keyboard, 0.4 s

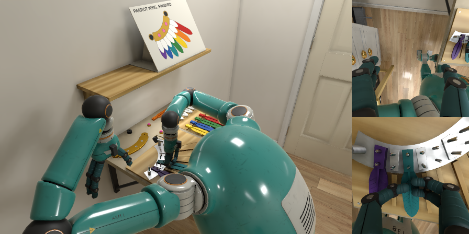R -32 755 813, -1 100 -1, 32 2 95, 3, tips 0 -11 130, 12 9 131, -12 9 131. L -203 539 530, 0 100 0, 58 0 82, 126, tips 0 75 145, 12 -74 147, -12 -74 147. Base. Camera 774, -1 53 85, 100 2 0

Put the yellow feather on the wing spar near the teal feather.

R> d22 r8 w44 e3 z6 thumb 0 -1 0 index 0 1 0 middle 0 1 0
